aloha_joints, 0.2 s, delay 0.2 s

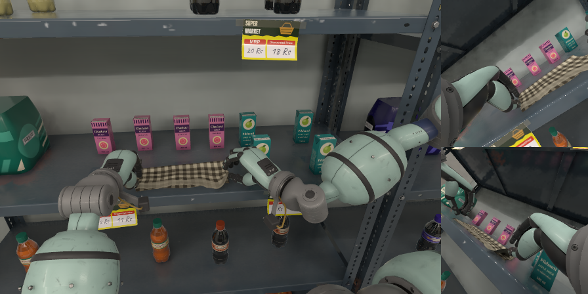R joints 120 -17 -107 101 -163 75 -61, 453 314 855, 67 45 -58, 48 33 81, 8, tips 15 35 124, 21 59 125, 4 58 125, -13 59 122. L joints -32 65 67 115 84 -53 -2, 451 542 851, 59 -4 -81, -80 6 -59, 6, tips 15 -36 124, 21 -57 125, 4 -58 125, -12 -58 122. Torso joints 81. Camera -114 397 1231, 88 -9 -48, -10 -99 0
[-0.566, 1.135, 1.175, 2.014, 1.466, -0.925, -0.032, 0.07, 0.015, -0.036, 0.124, 0.021, -0.057, 0.125, 0.004, -0.058, 0.125, -0.012, -0.058, 0.122, 2.099, -0.292, -1.862, 1.760, -2.848, 1.317, -1.062, 0.09, 0.015, 0.035, 0.124, 0.021, 0.059, 0.125, 0.004, 0.058, 0.125, -0.013, 0.059, 0.122, 0.081]

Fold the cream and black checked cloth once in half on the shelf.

[-0.587, 1.135, 1.331, 1.996, 1.549, -1.120, -0.064, 0.14, 0.015, -0.032, 0.125, 0.021, -0.061, 0.126, 0.004, -0.061, 0.125, -0.012, -0.062, 0.122, 2.141, -0.283, -1.805, 1.880, -2.840, 1.444, -1.059, 0.16, 0.015, 0.031, 0.124, 0.021, 0.063, 0.125, 0.004, 0.063, 0.125, -0.013, 0.064, 0.122, 0.081]
